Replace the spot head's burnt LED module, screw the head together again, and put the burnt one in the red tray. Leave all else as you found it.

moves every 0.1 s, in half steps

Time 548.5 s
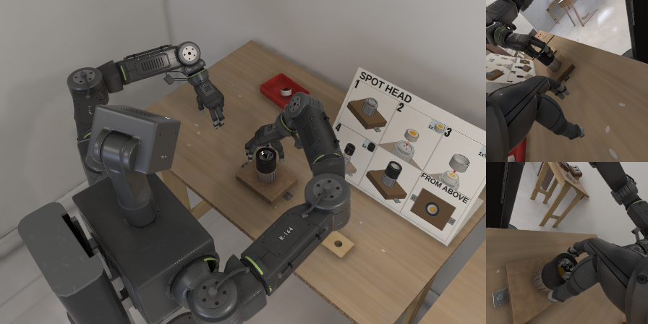C549 R509761482499600500401499511070t513498605i520580606m505581606r492534555l482533550e539714409 L467767528500600499435501576064t512499605i520423605m505422605r492466555l482467550e391721510

Rt500504500i500496500m500496500
Rt500504500i500496500m500496500
Ri500496500m500495500
Rt500503500i500496500m500495500
Rt500504500i500496500m500495500
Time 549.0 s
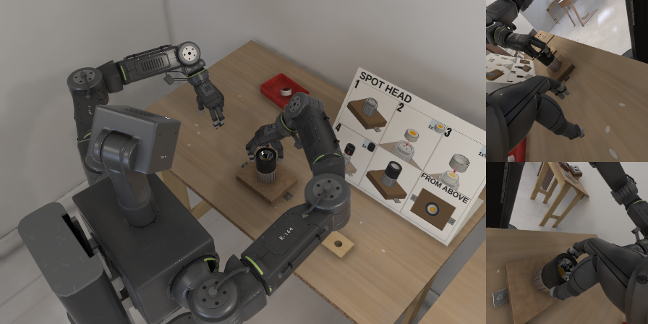C549 R509761482499600500401500511058t513503605i520574605m505574606r492534555l482533550e539714409 L467767528500600499435501576064t512499605i520423605m505422605r492466555l482467550e391721510

Ri500496500m500495500
Rt500503500i500495500m500495500
Rt500503500i500501500m500495500
Rt500504500i499498500m500497499
Rt501517498i499492499m500492498r500500498l501500499
Rt502529494i499485498m500486496l501500498
Rt502533493i499483498m500484496r500500497
Rt502534491i499481497m500481495l501500498
Ri498481497r500500498l500500498
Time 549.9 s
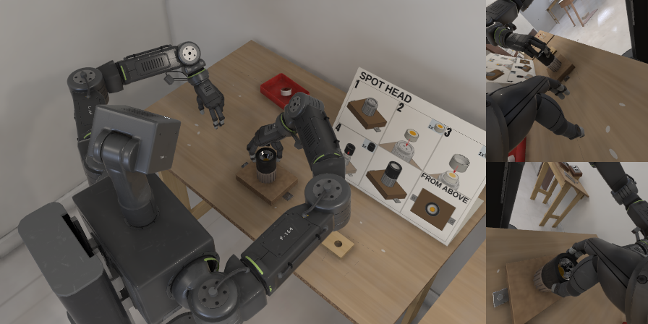C549 R509761482499600500401500511048t513509605i521570605m505569605r492534553l483533548e539714409 L468767528500600499435501576064t512499605i520423605m505422605r492466555l482467550e391721510

Rr500500498
Rr500500498l500500498
hold
Rr500500498l500501498
R499498496501502499500
R499498496501506499500
R500498494500514500500r500501498l500501499
